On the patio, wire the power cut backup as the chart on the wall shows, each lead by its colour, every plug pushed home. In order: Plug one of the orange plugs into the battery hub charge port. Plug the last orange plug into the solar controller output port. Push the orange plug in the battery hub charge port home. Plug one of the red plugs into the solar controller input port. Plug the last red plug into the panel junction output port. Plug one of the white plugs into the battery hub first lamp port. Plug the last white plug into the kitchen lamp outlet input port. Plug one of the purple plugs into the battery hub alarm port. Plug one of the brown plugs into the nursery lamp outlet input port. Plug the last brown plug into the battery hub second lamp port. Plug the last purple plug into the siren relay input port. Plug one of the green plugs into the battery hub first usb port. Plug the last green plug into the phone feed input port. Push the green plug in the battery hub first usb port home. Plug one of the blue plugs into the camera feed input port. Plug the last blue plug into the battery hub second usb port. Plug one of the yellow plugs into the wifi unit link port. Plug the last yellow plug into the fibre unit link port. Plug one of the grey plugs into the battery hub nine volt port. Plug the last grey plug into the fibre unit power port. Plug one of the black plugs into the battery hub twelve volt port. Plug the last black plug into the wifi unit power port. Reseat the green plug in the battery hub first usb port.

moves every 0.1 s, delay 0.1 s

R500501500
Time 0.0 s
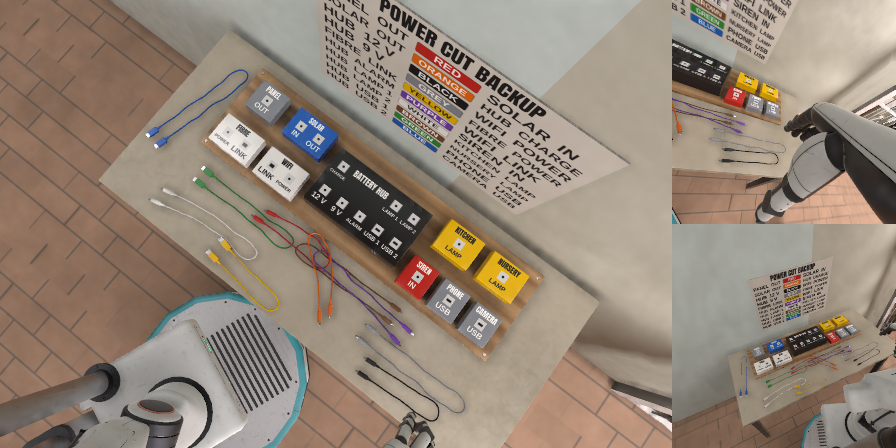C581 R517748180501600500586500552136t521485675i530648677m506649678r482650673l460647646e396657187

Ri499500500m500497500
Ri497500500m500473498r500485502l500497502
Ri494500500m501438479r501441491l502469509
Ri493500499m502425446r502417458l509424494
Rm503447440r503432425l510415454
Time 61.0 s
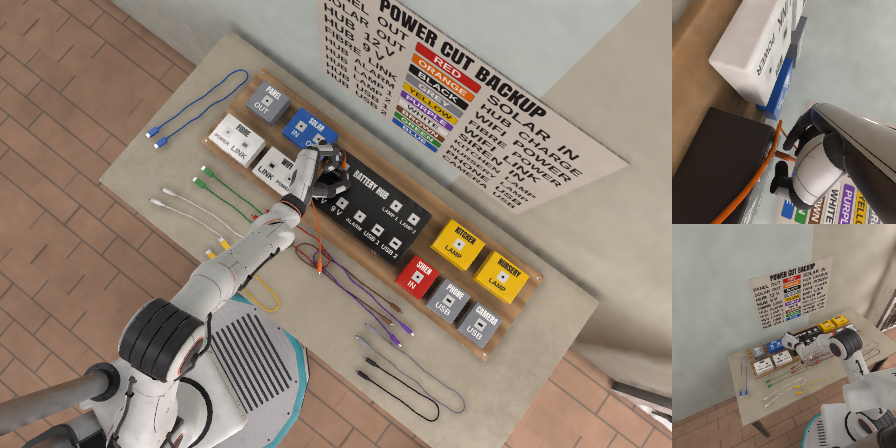C581 R503795338587541528470499595012t524543654i525590656m509562601r486557592l469556580e431681238

Rt500501500l500500502
Rm500500502l500500502
hold
Ri500499499l501499501
Rl501499501
R499500498
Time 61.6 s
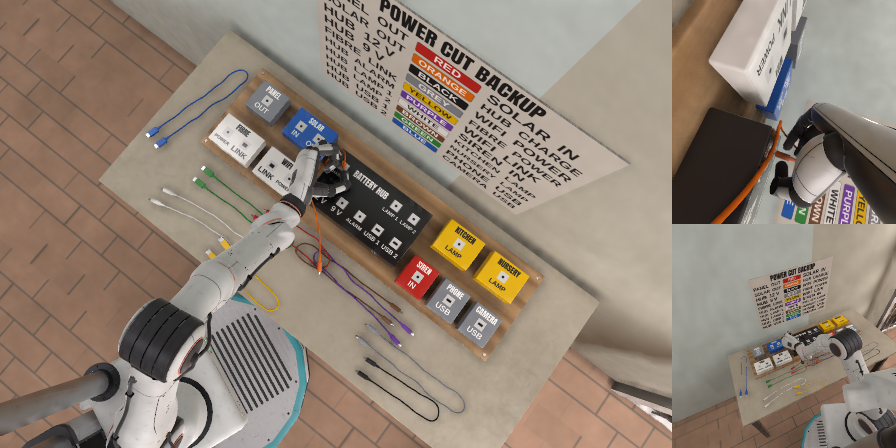C581 R503795338587541528470499595012t524543654i525590656m509562605r486557594l470556584e431681238

R497498497
R494498497
R492498497
R490497496
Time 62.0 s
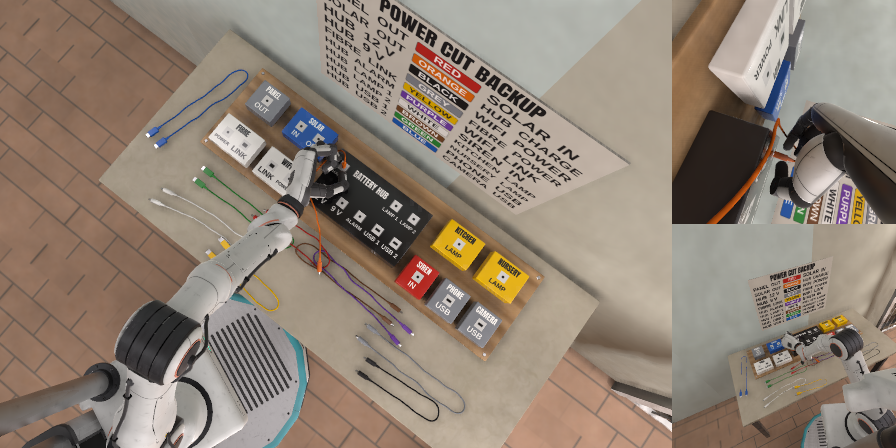C581 R501795337587541528470499595011t524543654i525590656m509562605r486557594l470555584e430680238

R488495495
R486492495
R486490495
R491494497
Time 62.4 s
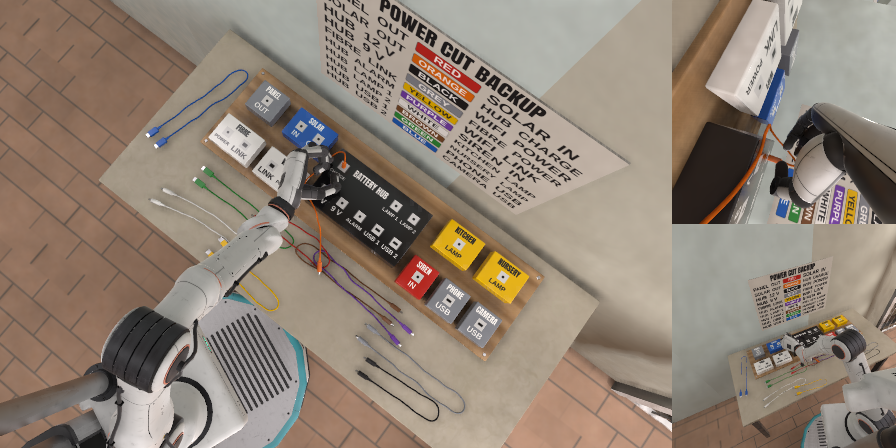C581 R496791336587541528470499595011t524543654i525590656m509562605r486557594l470555584e427677235

hold
hold
hold
R498499497499498501500
R497497495499496501500
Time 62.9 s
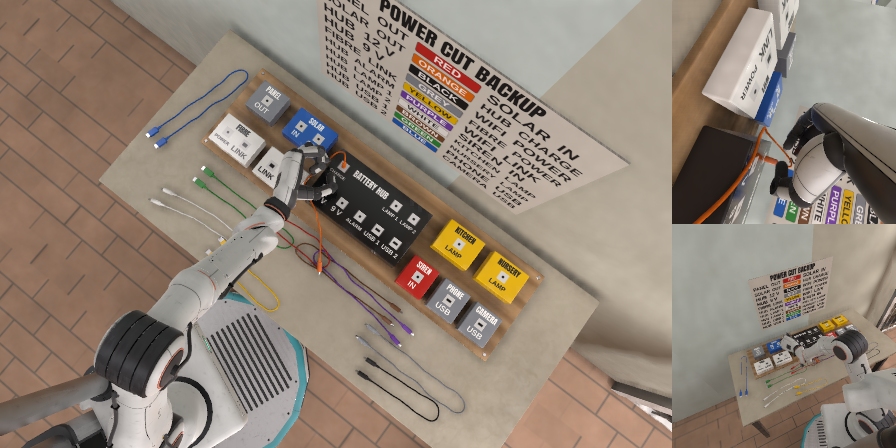C581 R494790335587541528470499595011t524543654i525590656m509562605r486557594l470555584e425675234

R497495493498495501500
R497496492497494502500
R496495493497493502500
R497494493497493502500
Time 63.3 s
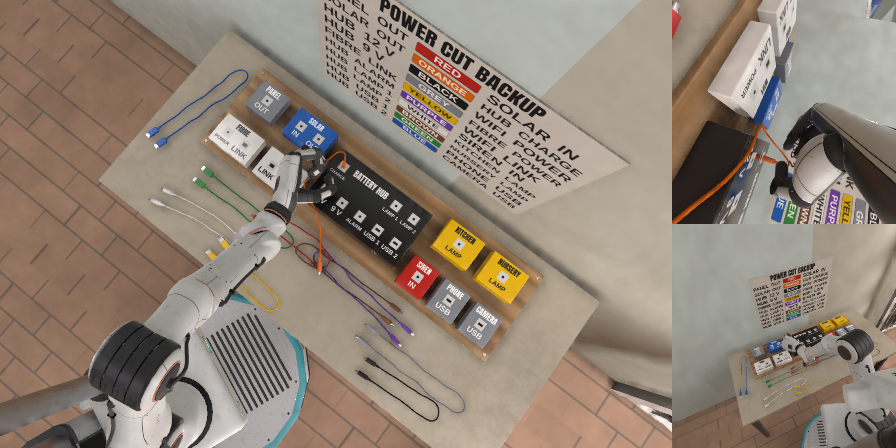C581 R493788333584543533463501593011t524544654i525590656m509562605r486557594l470555584e425672229

R496494492497493502500
R496493491497493502500
R496492492497492502500
R496492492496492503500
